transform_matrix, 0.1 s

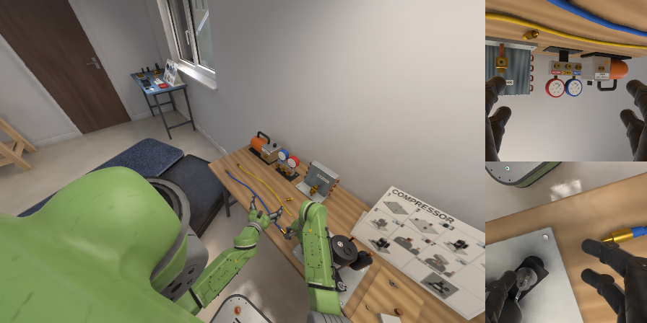R 470 29 48, -1 0 -100, 50 87 0, 111, tips 18 -103 128, 18 24 147, -18 24 147, -18 -65 147. L 503 215 123, 93 17 -31, -18 98 -1, 126, tips 18 71 147, 18 -71 147, -18 -71 147, -18 71 146. Base. Camera 97 51 825, 57 44 -69, 61 -79 0
right matrix: -0.868 0.497 -0.006 0.470 0.497 0.868 -0.001 0.029 0.005 -0.004 -1.000 0.048; gripper: 0.111; thumb: 0.018 -0.103 0.128; index: 0.018 0.024 0.147; middle: -0.018 0.024 0.147; ring: -0.018 -0.065 0.147
left matrix: -0.305 -0.183 0.935 0.503 -0.066 0.983 0.170 0.215 -0.950 -0.010 -0.312 0.123; gripper: 0.126; thumb: 0.018 0.071 0.147; index: 0.018 -0.071 0.147; middle: -0.018 -0.071 0.147; ring: -0.018 0.071 0.146
base: 0.000 0.000 0.000

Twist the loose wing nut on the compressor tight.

right matrix: -0.868 0.497 -0.006 0.472 0.497 0.868 -0.001 0.043 0.005 -0.004 -1.000 0.049; gripper: 0.112; index: 0.018 0.024 0.146; middle: -0.018 0.025 0.146
left matrix: -0.305 -0.183 0.935 0.503 -0.066 0.983 0.171 0.215 -0.950 -0.009 -0.312 0.123; gripper: 0.125
